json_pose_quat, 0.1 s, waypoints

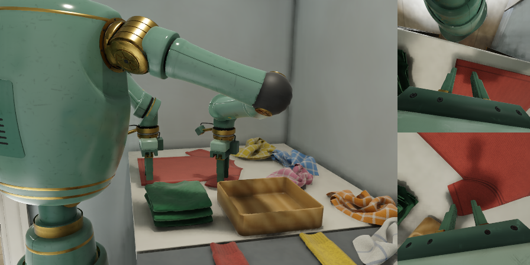R 348 -325 832, 0 0 -100, 99 14 0, 34. L 252 -116 831, 0 0 -100, 74 67 -1, 34. Base. Camera -595 -769 1222, 85 48 -24, 49 -87 1
{"right": {"position": [0.348, -0.325, 0.832], "rotation": [0.000, -0.656, -0.754, -0.001], "gripper": 0.034}, "left": {"position": [0.252, -0.116, 0.831], "rotation": [0.001, -0.405, -0.914, 0.003], "gripper": 0.034}, "base": [0.000, 0.000, 0.000]}

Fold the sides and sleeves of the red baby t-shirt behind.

{"right": {"position": [0.350, -0.325, 0.827]}, "left": {"position": [0.253, -0.116, 0.826], "rotation": [0.001, -0.411, -0.911, 0.001]}}
